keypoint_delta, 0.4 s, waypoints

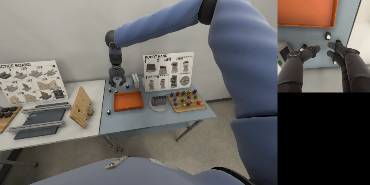R -176 532 554, -14 99 7, -98 -13 -15, 20, tips 0 -22 176, 15 21 178, -15 21 178. Base. Camera 614, 0 75 66, 100 0 0

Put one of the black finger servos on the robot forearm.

R487499493512502465506503502t500500500i500500500m500500500 B500500500
